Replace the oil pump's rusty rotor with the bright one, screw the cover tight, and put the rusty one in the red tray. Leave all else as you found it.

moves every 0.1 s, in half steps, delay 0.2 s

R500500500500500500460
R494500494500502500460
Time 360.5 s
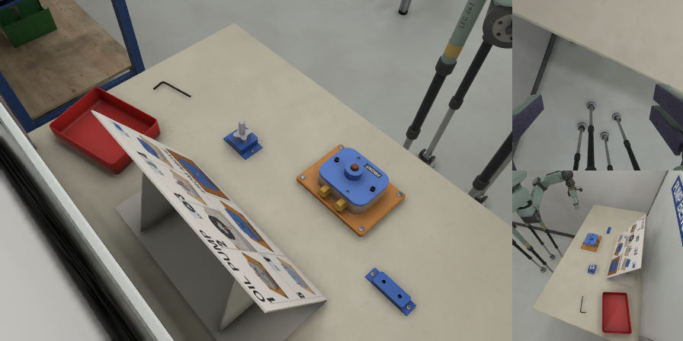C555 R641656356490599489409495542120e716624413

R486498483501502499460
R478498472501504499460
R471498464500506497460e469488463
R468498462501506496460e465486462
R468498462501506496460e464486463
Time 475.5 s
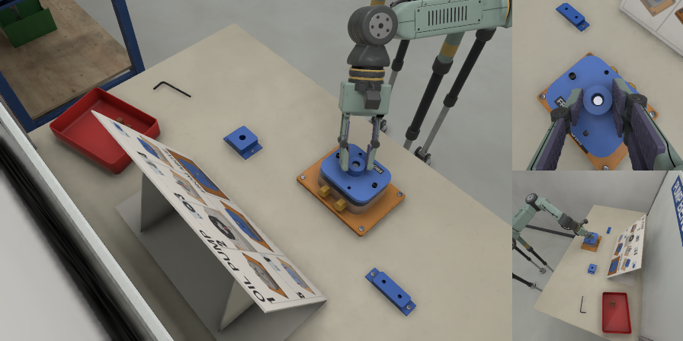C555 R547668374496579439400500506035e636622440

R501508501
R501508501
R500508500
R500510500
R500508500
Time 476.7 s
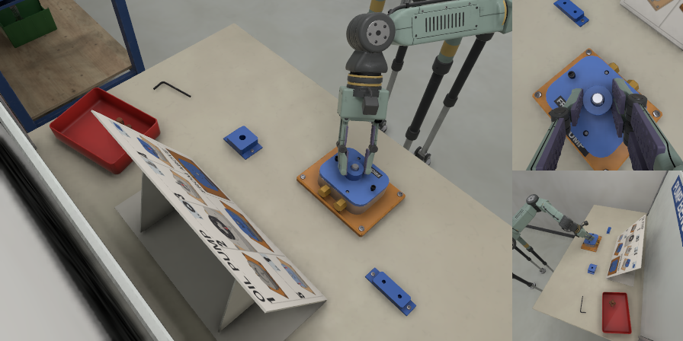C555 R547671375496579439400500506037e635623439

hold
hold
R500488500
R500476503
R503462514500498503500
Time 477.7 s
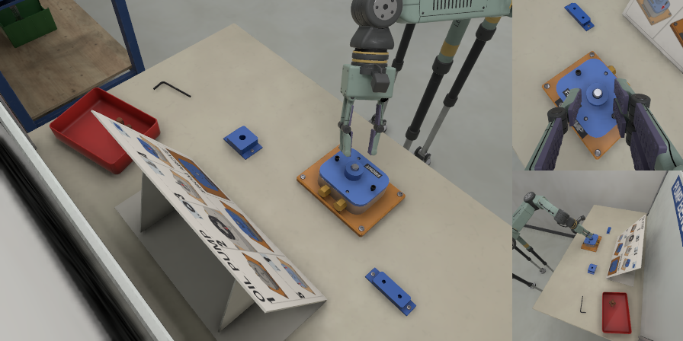C555 R548659379496581442401488490032e636619441

R504488490515420552500e490514490
R506488489515416552500e489514489
R506490489515414550500e486512489
R504492490515416547500e483510489
R504492490515414544500e485508490
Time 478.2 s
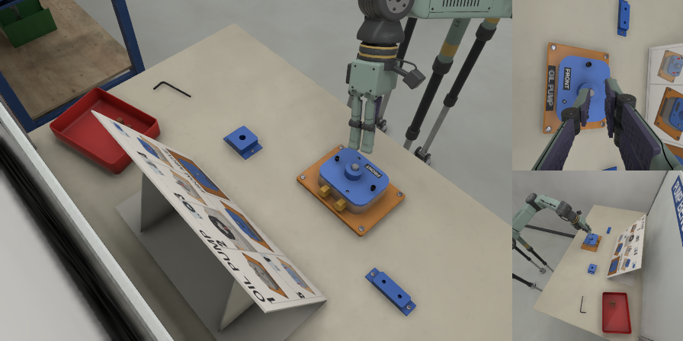C555 R549655377496587451450456426018e634622439

R506494489514412543500e485508490
R506496489514410543500e485508490
R506500489514410540500e486508491
R504500490514410537500e483506491
R504502490515406535500e483506491
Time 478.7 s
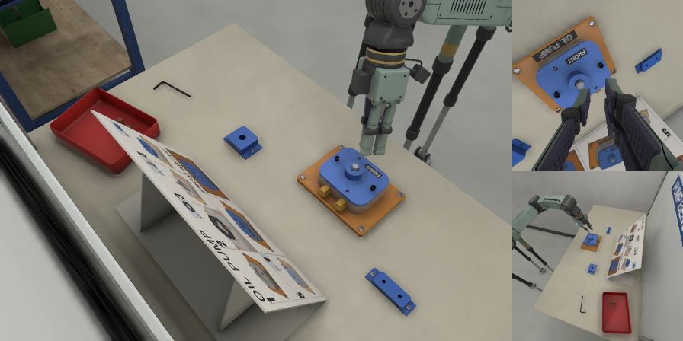C555 R551654374497592461538465415018e630624436

R506502489515408533500e483504491
R506502489514406531500e485504493
R504504490511406528500e486504494
R506506489512404527500e480502491
R506506489513406524500e480504491
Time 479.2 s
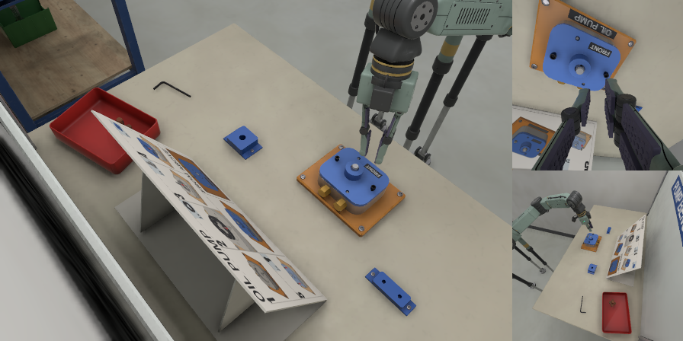C555 R552654371498596471597495478018e625625434

R504508490514404523500e482504493
R504510490514404520500e483504494
R506510489513404518500e482504493
R506512489511402514500e483508494
R506514489513400513500e480500494
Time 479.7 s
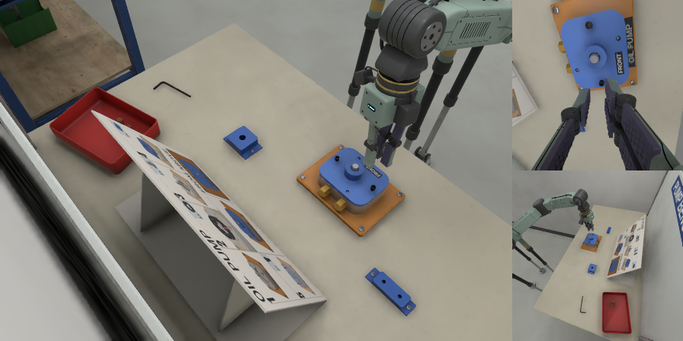C555 R553656368499598482583511555018e621626433

R504516490513400510500e482480501
R506516489511402509500e484484501
R504518490510402507500e482500496
R504520490511410506500e483508494
R506522492508424503500e486508494
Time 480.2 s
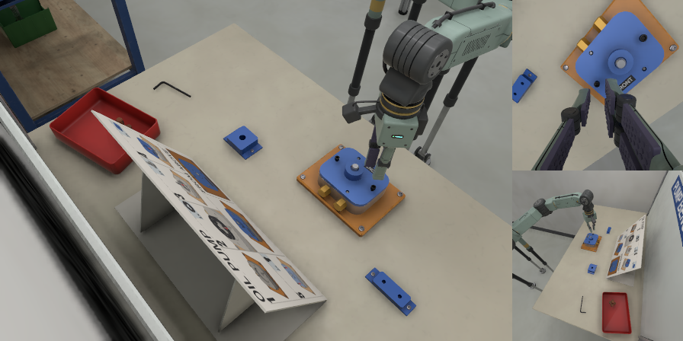C555 R555661365500600494493506600018e615625431

R503522494506442500500e490508496
R500524497503466500500
R501524499503484500500
R503526500
R500524500500498500500
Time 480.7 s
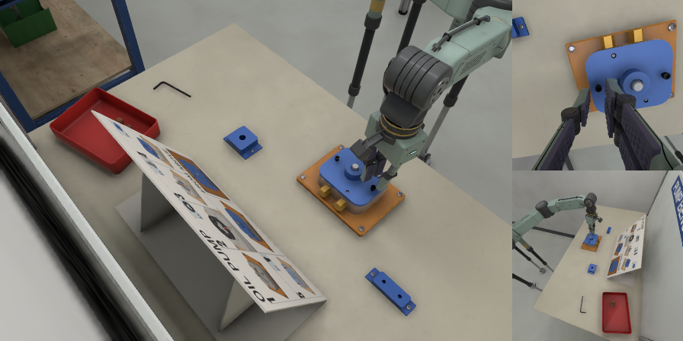C555 R555667364500600500450500587018e613627430

R500520500
R500516500500500500489
R500510500
hold
hold
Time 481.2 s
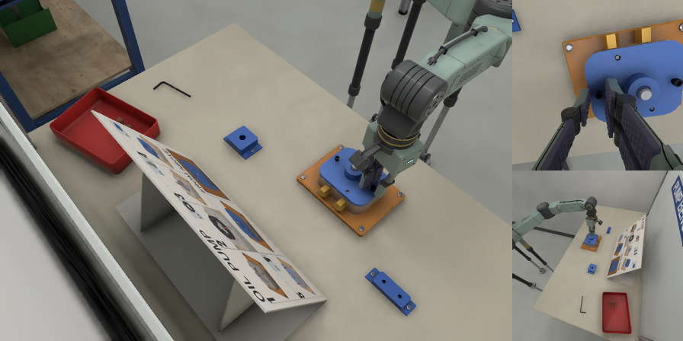C555 R556672364500600500448500586017e614630430

hold
hold
R500500500500500500497
hold
hold
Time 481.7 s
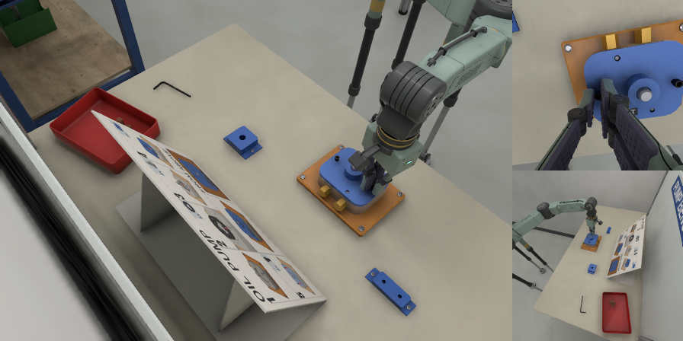C555 R556672364500600500448500586007e614631430

hold
hold
R500500500500548500500
R499500499500596500500e497500500
R499500499500614500500
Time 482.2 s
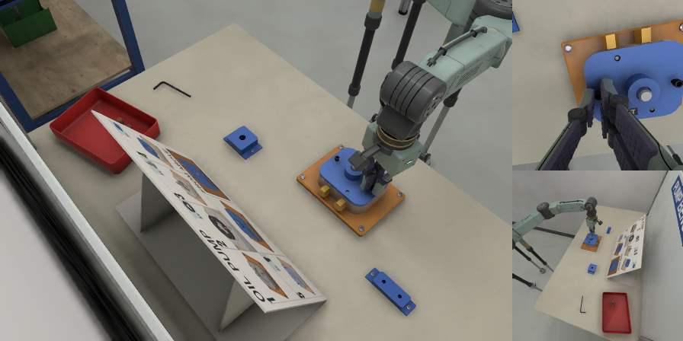C555 R556672364500600500453500588007e614631430

R500500500500614500500e504504501
R499500501500616500500
R499500501500616500500e500500500
R499500501501614501500
R499500501501614501500
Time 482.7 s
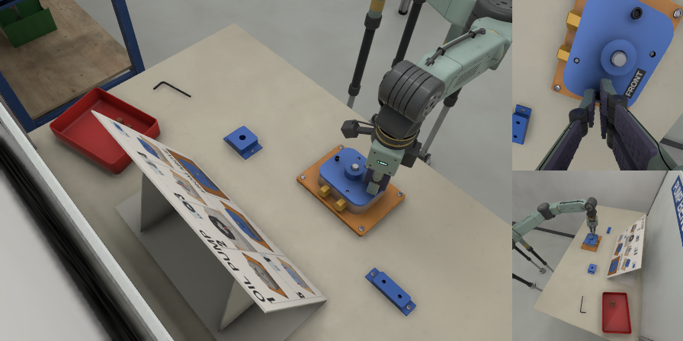C555 R555672364500600500555500583005e614632429

R500500503500614500500e503500500
R501500501500614500500
R501500501500616500500
R501500501500616500500e503500500
R501500501500616500500
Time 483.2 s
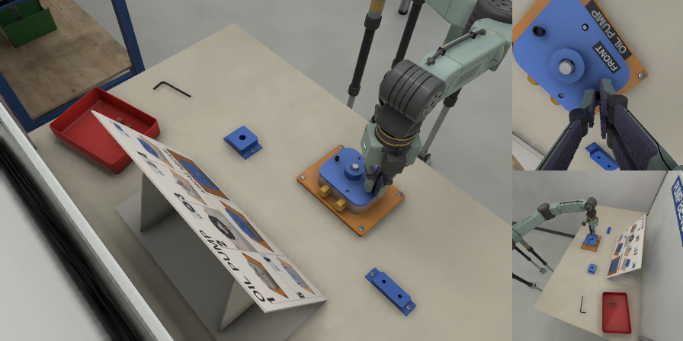C555 R555672364500600500598500480005e614633429

R501500501500618500500
R501500501500616500500e500500500
R501500501499614499500
R501500501499616499500
R503500500500614500500e500500500
